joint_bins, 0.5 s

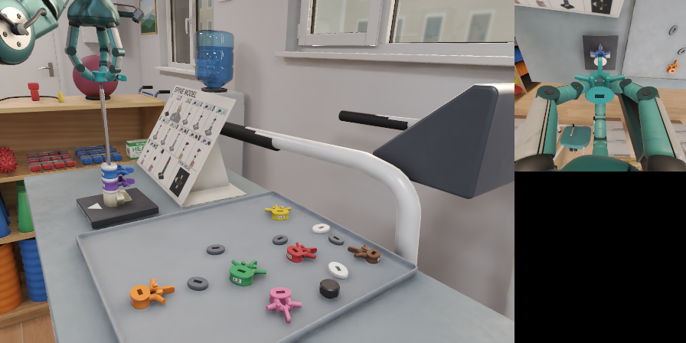R joints -45 43 93 12 -97 167, 444 391 1184, 0 0 -100, -45 -89 0, 33, tips 0 -27 152, 22 13 153, -19 11 153. Torso joints 844. Base. Camera 272 -439 1231, 55 77 -31, 82 -57 4

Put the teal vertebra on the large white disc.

128 127 127 128 130 127 32 128 128 128 128 128 128 128 128 128 128 128 128 128
